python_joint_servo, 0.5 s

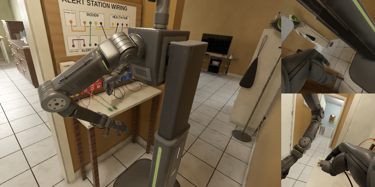R joints 78 25 -117 103 -30 17 122, 336 87 959, -41 35 -84, 18 94 30, 4, tips 12 26 104, 14 49 105, 6 38 53, -8 36 47, -18 35 43. L joints 35 56 -111 107 117 -14 -120, 154 124 755, 6 -27 -96, 43 88 -22, 17, tips 12 -19 104, 13 -60 105, 5 -37 62, -8 -33 56, -18 -33 50. Torso joints 829. Base. Camera -368 602 1386, 58 -69 -44, -74 -67 7
right.servo_j([1.365, 0.436, -2.035, 1.792, -0.528, 0.300, 2.131])
right.gripper.move(0.004)
right.move_thumb(0.012, 0.026, 0.104)
right.move_index(0.014, 0.049, 0.105)
right.move_middle(0.006, 0.038, 0.053)
right.move_ring(-0.008, 0.036, 0.047)
right.move_little(-0.018, 0.035, 0.043)
left.servo_j([0.604, 0.969, -1.946, 1.861, 2.034, -0.246, -2.086])
left.gripper.move(0.017)
left.move_thumb(0.012, -0.019, 0.104)
left.move_index(0.013, -0.060, 0.105)
left.move_middle(0.005, -0.037, 0.062)
left.move_ring(-0.008, -0.033, 0.056)
left.move_little(-0.018, -0.033, 0.050)
torso.move(0.829)
base.move(0.000, 0.000, 0.000)

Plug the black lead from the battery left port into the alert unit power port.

right.servo_j([1.611, 0.287, -2.094, 1.695, -0.689, 0.882, 1.948])
right.gripper.move(0.000)
right.move_thumb(0.015, 0.053, 0.092)
right.move_index(0.019, 0.021, 0.091)
right.move_ring(-0.009, 0.036, 0.047)
left.move_index(0.013, -0.059, 0.105)
left.move_middle(0.005, -0.037, 0.061)
